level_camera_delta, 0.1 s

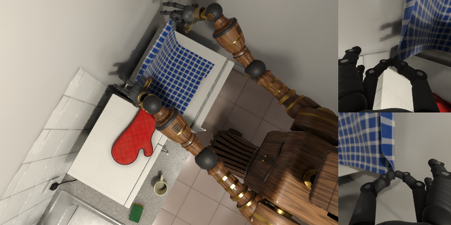R 23 1024 575, -76 61 23, -58 -79 19, 0, tips 0 -9 145, 23 78 145, 0 7 147, -23 77 145. L -180 1002 200, -49 76 42, 70 63 -33, 0, tips 0 4 144, 23 -77 145, 0 -6 148, -23 -78 145. Camera 1385, 0 100 8, 100 0 0

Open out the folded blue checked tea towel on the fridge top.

R521446487501496501501t500532478i500500500m500454462r500501500 L518447487500500500500t500471480i500500500m500547460r500500500
